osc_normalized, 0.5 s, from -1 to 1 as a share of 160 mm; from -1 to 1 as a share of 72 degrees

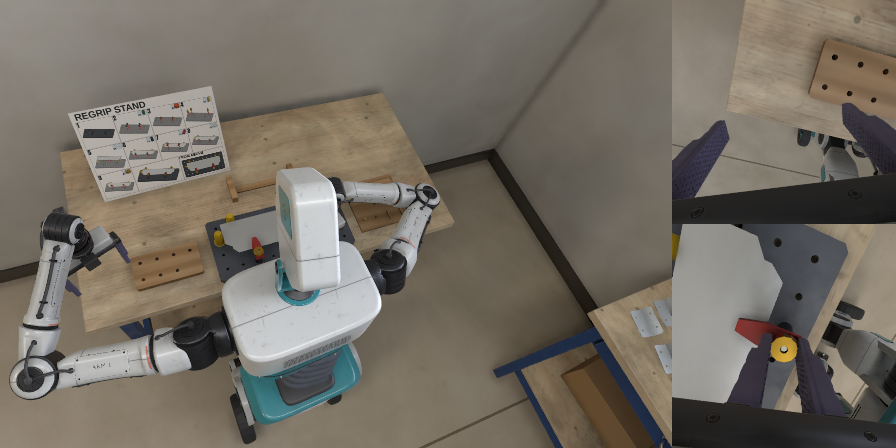R 313 -195 71, 1 1 -100, -98 -19 -1, 27. L 354 422 169, 1 0 -100, 35 -94 0, 128. Base. Camera -234 197 1328, 39 -32 -87, -40 -90 15

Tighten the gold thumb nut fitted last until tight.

[0.000, 0.001, 0.000, 0.000, 0.000, -0.467, 0.65, 0.000, 0.000, 0.000, 0.000, 0.000, 0.000, -1.00, 0.000, 0.000, 0.000]
